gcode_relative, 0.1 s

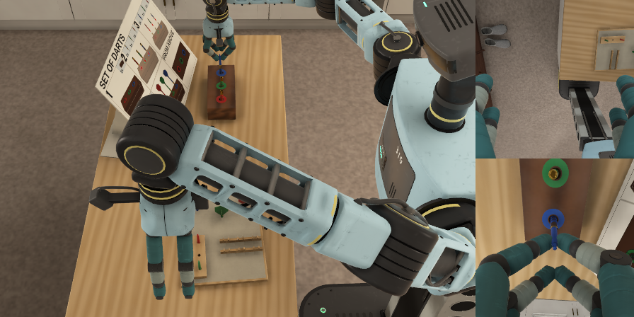R 451 -612 115, 0 -8 -100, 100 6 -1, 1, tips 18 -8 131, 19 9 131, -19 6 130, -19 -6 130. L 502 267 525, 0 0 -100, 0 -100 0, 112, tips 19 66 131, 19 -66 131, -19 -66 131, -19 66 131. Base. Camera 423 666 1194, -1 -63 -78, -100 3 -1

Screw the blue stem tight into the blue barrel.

T1 G91 G1 X0.0 Y0.0 Z0.0 A0.0 B0.0 C0.0 S0.0
T1 M100 (thumb) -0.3 -4.3 1.6
T1 M100 (index) 0.0 6.4 2.5
T1 M100 (middle) 0.0 4.3 2.0
T1 M100 (ring) 0.0 -4.3 2.0
